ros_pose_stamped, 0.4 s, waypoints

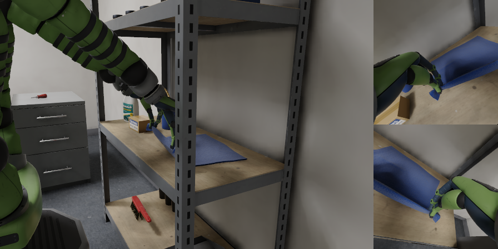R 554 -279 643, 6 -9 -99, 99 -14 7, 0, tips 15 30 146, 24 41 143, 8 43 143. L 589 -25 643, 19 -8 -98, -97 12 -20, 0, tips 13 -29 146, 24 -42 143, 4 -43 143. Camera 170 -1008 907, 48 84 -24, 87 -50 1
right_pose: {position: {x: 0.5545, y: -0.2787, z: 0.6432}, orientation: {x: 0.756, y: 0.652, z: -0.005, w: 0.053}}
right_gripper: {position: 0.0000}
right_thumb: {thumb_x: 0.0146, thumb_y: 0.0295, thumb_z: 0.1462}
right_index: {index_x: 0.0236, index_y: 0.0411, index_z: 0.1432}
right_middle: {middle_x: 0.0081, middle_y: 0.0426, middle_z: 0.1430}
left_pose: {position: {x: 0.5889, y: -0.0249, z: 0.6427}, orientation: {x: -0.655, y: 0.749, z: -0.095, w: 0.047}}
left_gripper: {position: 0.0000}
left_thumb: {thumb_x: 0.0132, thumb_y: -0.0289, thumb_z: 0.1462}
left_index: {index_x: 0.0238, index_y: -0.0421, index_z: 0.1434}
left_middle: {middle_x: 0.0035, middle_y: -0.0428, middle_z: 0.1431}

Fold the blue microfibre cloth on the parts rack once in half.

right_pose: {position: {x: 0.6384, y: -0.2883, z: 0.6744}, orientation: {x: 0.754, y: 0.652, z: 0.020, w: 0.076}}
right_gripper: {position: 0.0001}
right_thumb: {thumb_x: 0.0181, thumb_y: 0.0690, thumb_z: 0.1392}
right_index: {index_x: 0.0157, index_y: 0.0208, index_z: 0.1310}
right_middle: {middle_x: 0.0055, middle_y: 0.0306, middle_z: 0.1368}
left_pose: {position: {x: 0.6711, y: -0.0341, z: 0.6729}, orientation: {x: -0.629, y: 0.747, z: -0.184, w: 0.110}}
left_thumb: {thumb_x: 0.0174, thumb_y: -0.0684, thumb_z: 0.1394}
left_index: {index_x: 0.0167, index_y: -0.0225, index_z: 0.1320}
left_middle: {middle_x: 0.0048, middle_y: -0.0314, middle_z: 0.1370}
